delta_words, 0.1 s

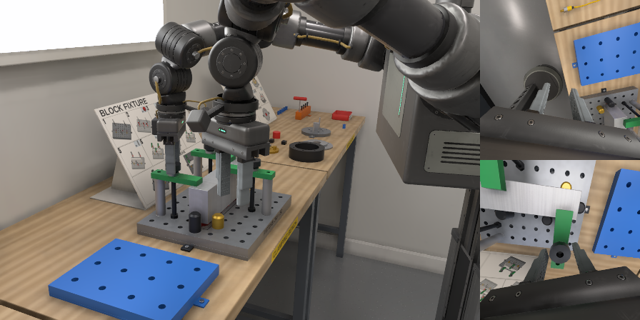R -151 346 989, 0 100 0, -5 0 -100, 47. L -4 273 652, 0 100 0, -64 0 76, 39. Base. Camera 514, 1 32 95, 100 -3 0

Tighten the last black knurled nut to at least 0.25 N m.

R right 0 ccw 1 open 4 L right 0 B500500500
